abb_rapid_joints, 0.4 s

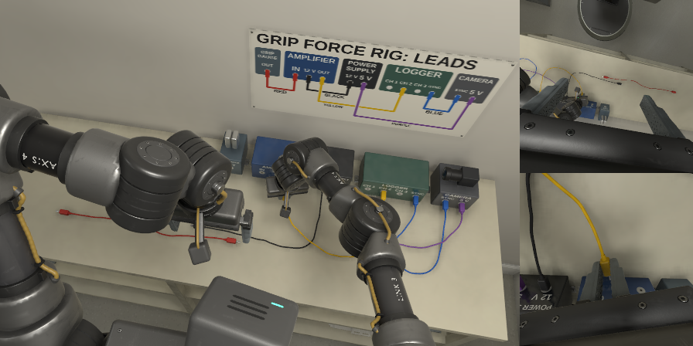R joints 68 -5 -81 42 -70 -27 111, 617 -7 67, 16 5 -99, -30 95 0, 13. L joints 145 18 -89 126 -67 52 -150, 304 89 547, 0 0 -100, 0 100 0, 110. Torso joints 844. Base. Camera 57 -42 1235, 47 9 -88, 18 -98 -1
T_ROB_R: MoveAbsJ [67.6,-5.3,-80.6,41.5,-70.0,-26.8,111.1], vmax, fine, tool0;
T_ROB_R: g_MoveTo 12.9;
T_ROB_L: MoveAbsJ [145.4,18.5,-88.6,126.3,-66.7,52.3,-149.8], vmax, fine, tool0;
T_ROB_L: g_MoveTo 110.0;
Set_torso [844.4];
Set_base [0.0,0.0,0.0];

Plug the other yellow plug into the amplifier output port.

T_ROB_R: MoveAbsJ [68.4,-11.3,-79.5,22.9,-64.7,-24.9,110.3], vmax, fine, tool0;
T_ROB_R: g_MoveTo 8.2;
T_ROB_L: MoveAbsJ [145.4,18.5,-88.5,126.3,-66.7,52.4,-149.8], vmax, fine, tool0;
Set_base [-0.1,0.0,0.0];
